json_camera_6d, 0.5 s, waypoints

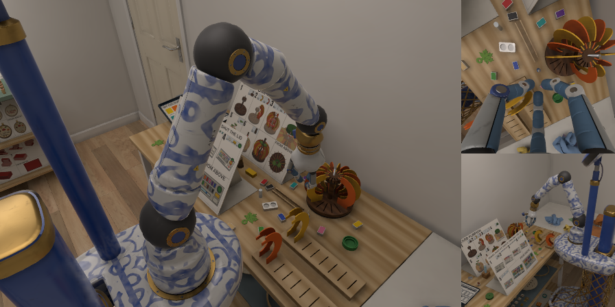R 228 79 927, 13 65 75, 95 15 -29, 14, tips 0 -15 147, 13 7 146, -13 8 146. Base. Camera 821, -6 -80 -60
{"arm": {"position": [0.228, 0.079, 0.927], "rotation": [0.298, -0.749, 0.591, 0.945, 0.145, -0.293], "gripper": 0.014, "thumb": [0.000, -0.015, 0.147], "index": [0.013, 0.007, 0.146], "middle": [-0.013, 0.008, 0.146]}, "base": [0.000, 0.000, 0.000]}

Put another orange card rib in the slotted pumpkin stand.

{"arm": {"position": [0.206, 0.101, 0.903], "rotation": [-0.247, -0.738, 0.628, 0.969, -0.192, 0.155], "gripper": 0.014, "thumb": [0.000, -0.015, 0.146], "index": [0.013, 0.007, 0.146], "middle": [-0.012, 0.007, 0.146]}, "base": [0.000, 0.000, 0.000]}
